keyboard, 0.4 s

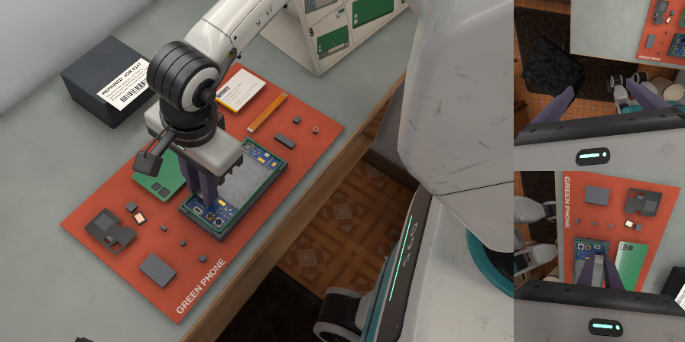R -71 662 358, 0 100 0, -78 0 63, 21. L -135 474 -6, 0 100 0, 37 0 93, 128. Camera 709, 2 86 51, 100 -2 0

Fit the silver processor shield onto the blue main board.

R> a1 s6 q1 x6
